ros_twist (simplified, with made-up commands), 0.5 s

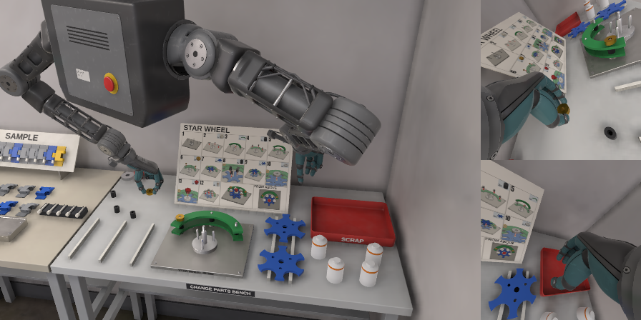R 380 -319 211, 0 0 -100, 100 0 0, 40, tips 15 19 125, 24 74 125, 6 74 125, -10 40 66. L 184 197 59, 1 0 -100, -75 66 -1, 21, tips 15 -27 124, 24 -63 126, 6 -63 124, -10 -40 62. Base. Camera -622 -822 860, 70 53 -48, 60 -80 0

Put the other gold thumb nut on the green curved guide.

right_twist: {linear: {x: 0.000, y: 0.000, z: 0.000}, angular: {x: 0.00, y: 0.00, z: 0.00}}
right_gripper: {position: 0.040}
right_thumb: {thumb_x: 0.000, thumb_y: 0.000, thumb_z: 0.000}
right_index: {index_x: 0.000, index_y: 0.000, index_z: 0.000}
right_middle: {middle_x: 0.000, middle_y: 0.000, middle_z: 0.000}
right_ring: {ring_x: 0.000, ring_y: 0.000, ring_z: 0.000}
left_twist: {linear: {x: 0.025, y: -0.283, z: 0.038}, angular: {x: 0.00, y: 0.00, z: 0.00}}
left_gripper: {position: 0.006}
left_thumb: {thumb_x: 0.001, thumb_y: -0.002, thumb_z: 0.000}
left_index: {index_x: -0.001, index_y: 0.002, index_z: 0.000}
left_middle: {middle_x: 0.000, middle_y: 0.000, middle_z: 0.000}
left_ring: {ring_x: 0.000, ring_y: -0.002, ring_z: -0.008}
cmd_vel: {linear: {x: 0.000, y: 0.000}, angular: {z: 0.000}}
